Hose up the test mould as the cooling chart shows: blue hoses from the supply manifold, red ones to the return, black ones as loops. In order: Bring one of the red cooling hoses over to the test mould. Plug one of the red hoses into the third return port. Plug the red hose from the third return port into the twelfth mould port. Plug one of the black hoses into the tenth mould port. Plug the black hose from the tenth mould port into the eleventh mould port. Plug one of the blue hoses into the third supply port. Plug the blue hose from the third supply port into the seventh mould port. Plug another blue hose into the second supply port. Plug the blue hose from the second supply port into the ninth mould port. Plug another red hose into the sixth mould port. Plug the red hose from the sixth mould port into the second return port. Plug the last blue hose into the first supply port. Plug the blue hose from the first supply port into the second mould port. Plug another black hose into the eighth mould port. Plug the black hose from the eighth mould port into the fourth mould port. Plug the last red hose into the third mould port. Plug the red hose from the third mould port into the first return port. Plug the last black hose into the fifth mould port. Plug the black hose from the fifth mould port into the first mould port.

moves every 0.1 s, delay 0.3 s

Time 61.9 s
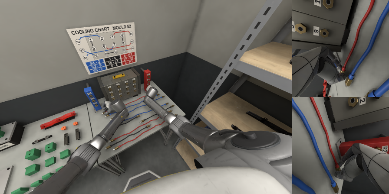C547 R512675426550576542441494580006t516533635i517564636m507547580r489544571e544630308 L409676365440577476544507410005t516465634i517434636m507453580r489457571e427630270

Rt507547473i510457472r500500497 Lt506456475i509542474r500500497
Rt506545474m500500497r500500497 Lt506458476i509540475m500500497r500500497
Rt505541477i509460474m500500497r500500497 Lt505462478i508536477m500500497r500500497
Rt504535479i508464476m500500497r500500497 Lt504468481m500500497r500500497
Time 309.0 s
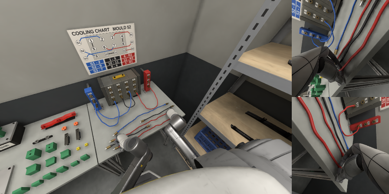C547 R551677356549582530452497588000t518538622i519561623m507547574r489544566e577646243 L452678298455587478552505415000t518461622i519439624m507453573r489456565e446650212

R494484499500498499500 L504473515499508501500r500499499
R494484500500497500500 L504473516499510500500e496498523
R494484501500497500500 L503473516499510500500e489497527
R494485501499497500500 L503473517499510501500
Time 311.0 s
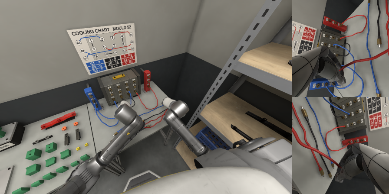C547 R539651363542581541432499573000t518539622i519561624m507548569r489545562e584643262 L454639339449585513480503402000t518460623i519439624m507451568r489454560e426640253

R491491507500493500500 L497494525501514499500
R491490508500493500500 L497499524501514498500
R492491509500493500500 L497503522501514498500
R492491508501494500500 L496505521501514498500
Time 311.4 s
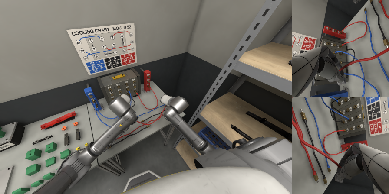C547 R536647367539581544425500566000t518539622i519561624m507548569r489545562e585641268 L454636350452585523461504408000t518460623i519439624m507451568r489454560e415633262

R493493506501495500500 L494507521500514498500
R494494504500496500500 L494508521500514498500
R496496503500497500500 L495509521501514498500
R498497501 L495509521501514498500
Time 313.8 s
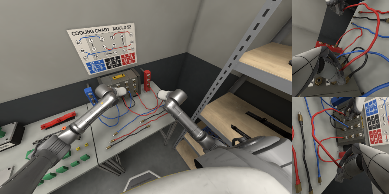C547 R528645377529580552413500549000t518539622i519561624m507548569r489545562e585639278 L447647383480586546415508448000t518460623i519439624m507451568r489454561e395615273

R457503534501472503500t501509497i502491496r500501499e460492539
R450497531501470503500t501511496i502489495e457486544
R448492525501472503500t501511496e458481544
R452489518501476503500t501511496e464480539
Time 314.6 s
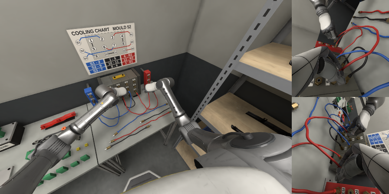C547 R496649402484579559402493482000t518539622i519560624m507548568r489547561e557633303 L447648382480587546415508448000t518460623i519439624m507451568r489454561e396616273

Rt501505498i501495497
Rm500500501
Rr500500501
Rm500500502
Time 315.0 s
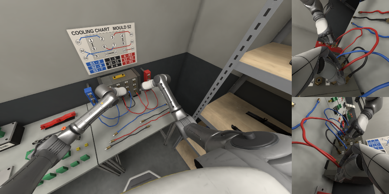C547 R490646404477579557404492473000t518539622i519560624m507548567r489547561e553630308 L447647382480587546415508448000t518460623i519439624m507451568r489454561e396615273

hold
hold
L499498500499499499500
L499498501497498499500
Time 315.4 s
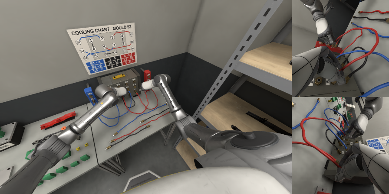C547 R490646404477579557404492473000t518539622i519561624m507548569r489547561e553630308 L447647382480587546415508448000t518460623i519439624m507451568r489454561e396615273

L498498502496497498500
L498497502496497498500
L498497501496497498500
L499496501497497498500
L499498500498498498500
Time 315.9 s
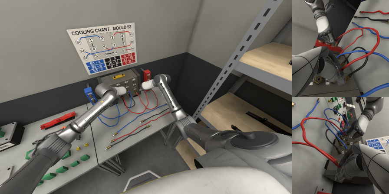C547 R490646404477579557404492473000t518539622i519561624m507548569r489547562e553630308 L447647383480588542416508446000t518460623i519439624m507451568r489454561e396614274

L500498499499499499500
hold
hold
hold
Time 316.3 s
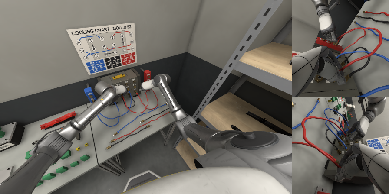C547 R490646404477579557404492473000t518539622i519561624m507548569r489547562e553630308 L446647384481591538419507442000t518460623i519439624m507451568r489454561e397613276

L499499499
L499500500
L499500501
L499500501
hold
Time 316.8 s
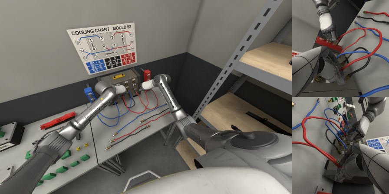C547 R490646404477579557404492473000t518539622i519561624m507548569r489547562e553630308 L446647384482591537419507442000t518460623i519439624m507451568r489454561e397613276

L499498500
L499498500
hold
L499499500
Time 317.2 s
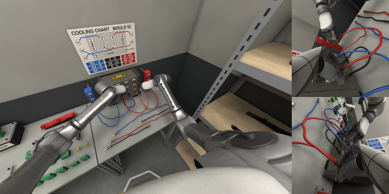C547 R490646404477579557404492473000t518539622i519561624m507548569r489547562e553630308 L446647384482591537419507442000t518460623i519439624m507451568r489454561e397613276

L499499501
L499499501
L498498501
L498498501m500500501
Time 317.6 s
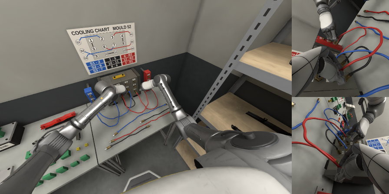C547 R490646404477579557404492473000t518539622i519561624m507548569r489547562e553630308 L445647385481591537419507442000t518460623i519439624m507451568r489454561e397613277

L498499502t501492497i502507497
L500499498t501491497i502509496m501500500
Lt501491497m500500499
L500500498r500500499
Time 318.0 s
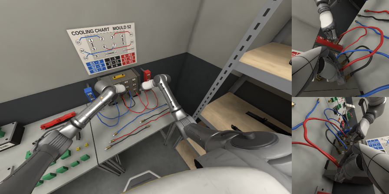C547 R490646404477579557404492473000t518539622i519561624m507548569r489547562e553630308 L445647386481591537419507442000t518460623i519439624m507452569r489454561e397612278

Lt501491496
hold
hold
Lt501494498i501506497
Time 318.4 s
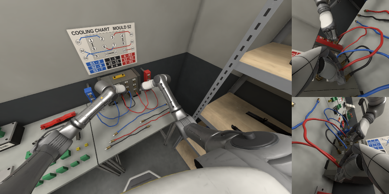C547 R490646404477579557404492473000t518539622i519560624m507548569r489547562e553630308 L445647386481591537419507442000t518460623i520439624m507452568r489454561e397612277

Lr500500501
Lt501492497i501508496m500500501
L499498500t501488495i501511494
Lt501487495i501512494
L498498501t501487495i502513494m500500499
L498499502t502484494i503515492r500500499
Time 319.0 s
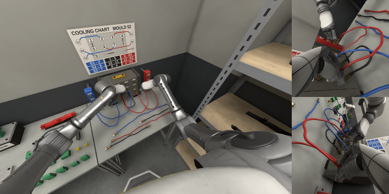C547 R490646404477579557404492473000t518539622i519560624m507548569r489547562e553630308 L445647386482591537419507442000t518460623i519439624m507452569r489454561e397612277

L497499503t502481492i504517490
Lt502479490i504519488
L497499502t503477489i505521487
L497499502t503474488i505523485
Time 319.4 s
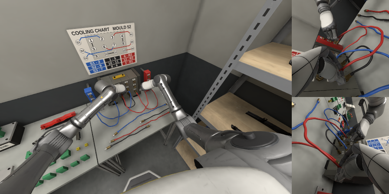C547 R490646404477579557404492473000t518539622i519560624m507548569r489547562e553630308 L445647386482591537419507442000t518461623i519439624m507452568r489454561e397612278

L497499503t503474488
L497499504t503475488
L497499504t503475488
L496499504t503475488
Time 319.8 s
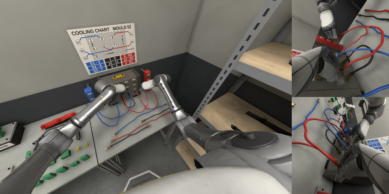C547 R490646404477579557404492473000t518539622i519560624m507548569r489547562e553630308 L444647387482591537419507442000t518460623i519439624m507452568r489454560e397611279

L496499505t503474488
L496499506t503475488
L495499506t503475488
Lt503474488
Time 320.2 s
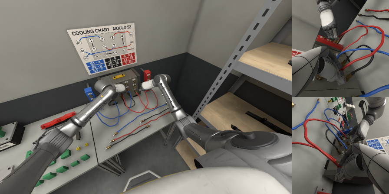C547 R490646404477579557404492473000t518539622i519560624m507548569r489547562e552630309 L444647388482591537419507442000t518460623i519440624m507452568r489454560e398611279

L496499504t503474488
L496499505t503474488
L495499506t503474488
Lt503474488
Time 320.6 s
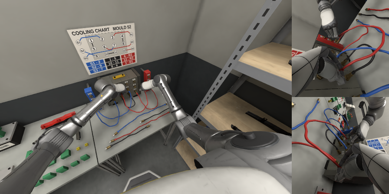C547 R490646404477579557404492473000t518539622i519560624m507548569r489547562e553630309 L444647389482591537419507442000t518460623i519440624m507452568r489454560e398611280

Lt503474488
Lt503474488
Lt503474488
Lt503474488
Lt503474488
Lt503474488
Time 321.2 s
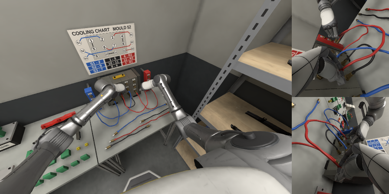C547 R490646405477579557404492473000t518539622i519560624m507548569r489547562e552630309 L443647389482591537419507442000t518461623i519440624m507452568r489454560e398610281

Lt503474488
L496499504t503474488
L497499503t503474488
L498498501t503474488
L499498500t503474488
L500499498t503474488
L500499496t503474488
L501499495t503474488
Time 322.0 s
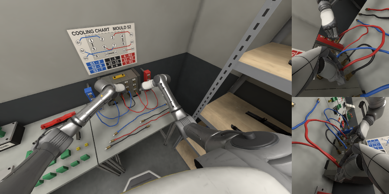C547 R490646404477579557404492473000t518539622i519560624m507548569r489547562e552630309 L444647388482591537419507442000t518461623i519440624m507452568r489454560e398611280

L502499495t503478490i504520488
Lt503479490
Lt503476488i505522486
Lt503474487i505524484
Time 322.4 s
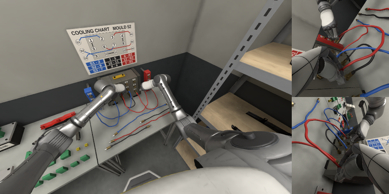C547 R490647404477579557404492473000t518539622i519560624m507548569r489547562e553630307 L444647387481591537419507442000t518460623i519439624m507452568r489454560e398611278

Lt503474487
Lt503474487
Lt503474487i505525484
Lt503474487
Lt503474487
Lt503475487i505523484
L501499497t501486492i502513491m500501504r500501504
L500499498t500501497i500498497m500501509r500503507
Lt499509499i499491499m500501507r500502506
Lt499510500i499490500r500501506
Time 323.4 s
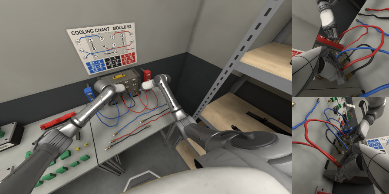C547 R491646404477579557404492473000t518539622i519560624m507548569r489547562e553630307 L444647387481591537419507442000t518460623i519439625m507452568r489454560e398611278

Lm500500502r500500505
Lt500503500i500498500m500500502
L500499499m500500504
Lt500499500
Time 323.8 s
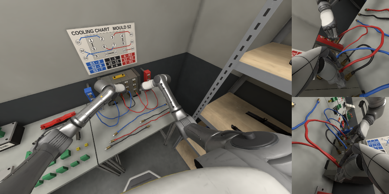C547 R490646404477579557404492473000t518539622i519560624m507548569r489547562e553630308 L444647387482591537419507442010t517468622i518430623m507453575r489456568e397611278

hold
Lm500500501
hold
hold
R503498500500499500500 L500495498
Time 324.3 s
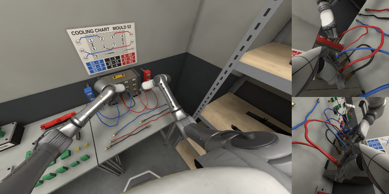C547 R490646404477579557404492473000t518539622i519560624m507548569r489547562e553630308 L444647387481591537419507442011t516469622i518429623m507453580r489456571e397611278

R507498503500498499500 L501490497
R512497506500496499500 L503484497
R515496508500494498500 L505482497501500500500
R517496510500494498500 L508482499503500501500
R517497511500494498500 L511486501506500501500
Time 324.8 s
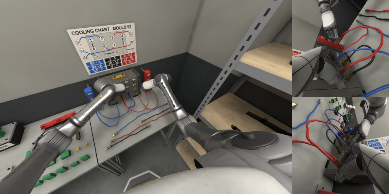C547 R492646405477579557404492472000t518539622i519560624m507548569r489547562e554629309 L444644387482591537419507442011t517469622i518429623m507453580r489456571e397611278

R517498510500494498500 L516491503508499501500
R516497510500494498500 L519495505509499501500
R515498510499494498500 L520497507510499502500
R514497511499495498500 L521499508511499502500
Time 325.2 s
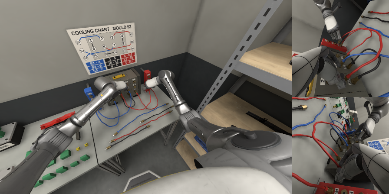C547 R499646409474580555407495463000t518539622i519560624m507548569r489547562e558625314 L448638387481589542419510442011t517469622i518429623m507453580r489456571e397610279

R513499510500495497500 L521500508511499502500
R510499510500496497500 L520501509510499501500
R507499507500497498500r500499500 L519502509509498501500
R505499504500498499500t501506498i501494497 L518504510508498500500
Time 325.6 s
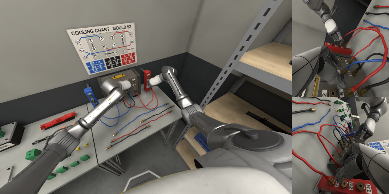C547 R505645414472581552410497456000t518539622i519560624m507548569r489547562e561618320 L456637392478581554420516443011t517469622i518429623m507453580r489456571e404614279

R503499501i501494498 L518505511508497500500
L518505512508497500500
L517505510508497500500
L514505508507498500500
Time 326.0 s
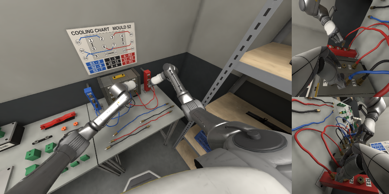C547 R508646417472581551412499452000t518539622i519560624m507548569r489546562e561613324 L464639397476575562421522443011t517469622i518429623m507453580r489456571e414619279

L510504506505498500500
L507502505
L504500502502499500500
hold
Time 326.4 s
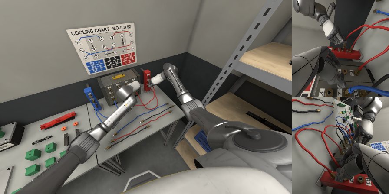C547 R508646417472581551412499452000t518539622i519560624m507548569r489546562e561613325 L471641402473569568423527442011t517469622i518429623m507453580r489456571e424622278

hold
hold
hold
hold
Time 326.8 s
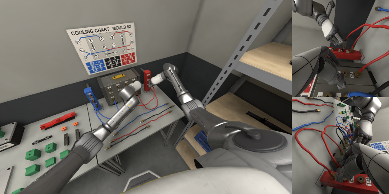C547 R508646417472581551412499452000t518539622i519560624m507548569r489546562e561613325 L472642403472567569424528442011t517469622i518429623m507453580r489456571e429622279

hold
L499498499
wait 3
R499498500501501500500
R498497501501502500500
R497497501501503500500
R498497501
R499498500
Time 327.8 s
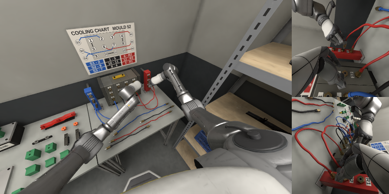C547 R508646418472581551412499453000t518539622i519560624m507548569r489546562e561613324 L472641404472567569424528442011t517469622i518429623m507453580r489456571e429622279

R499498500500501500500
R499498499
hold
R500498498
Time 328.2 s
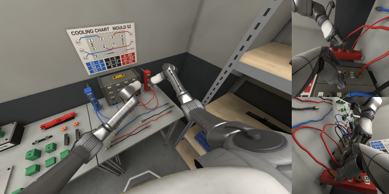C547 R508645419473581552411500455000t518539622i519560624m507548569r489546562e561613325 L472641404472567569424528442011t517469622i518429623m507453580r489456571e429622279

hold
hold
R499498498
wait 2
R499498499
R499498500
R498498500
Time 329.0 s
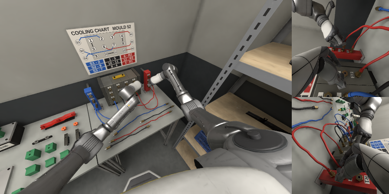C547 R508645419474581553410500456000t518539622i519560624m507548569r489546562e560613324 L472641404472567569424528442011t517469622i518429623m507453580r489456571e429622279

hold
R498499499
R499498500
R498498501
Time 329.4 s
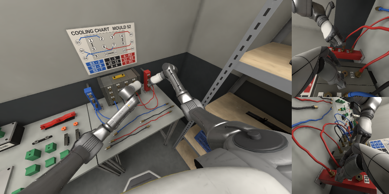C547 R507645419474581552410499456000t518539622i519560624m507548569r489546562e560613325 L472641404472567569424528442011t517469622i518429623m507453580r489456571e429622279

hold
R498499500
R498498500
R498498501
